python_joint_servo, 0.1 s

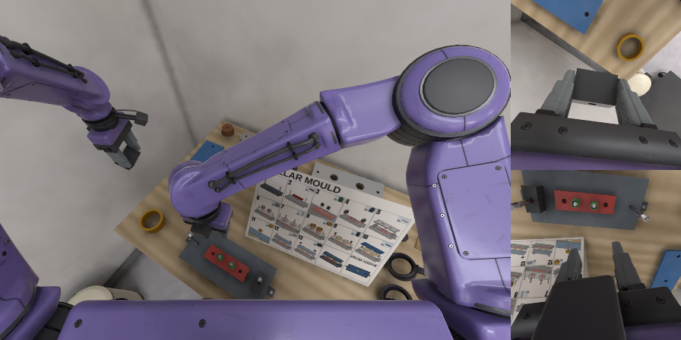R joints 123 -3 72 110 -42 -74 -45, 286 101 1028, 0 0 -100, 24 97 0, 44. L joints 151 3 -16 102 19 -57 83, 493 371 1070, 0 5 -100, -100 7 0, 56. Torso joints 815. Base. Head 0 55. Camera 123 1 1520, 57 0 -82, 0 -100 0
right.servo_j([2.142, -0.053, 1.250, 1.920, -0.736, -1.284, -0.781])
right.gripper.move(0.044)
left.servo_j([2.644, 0.044, -0.288, 1.783, 0.337, -0.996, 1.449])
left.gripper.move(0.056)
torso.move(0.815)
base.move(0.000, 0.000, 0.000)
head.move(0.000, 0.959)

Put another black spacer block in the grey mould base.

right.servo_j([2.256, 0.138, 1.211, 2.014, -0.634, -1.310, -0.602])
right.gripper.move(0.084)
left.servo_j([2.713, 0.036, -0.233, 1.913, 0.188, -0.861, 1.203])
left.gripper.move(0.045)
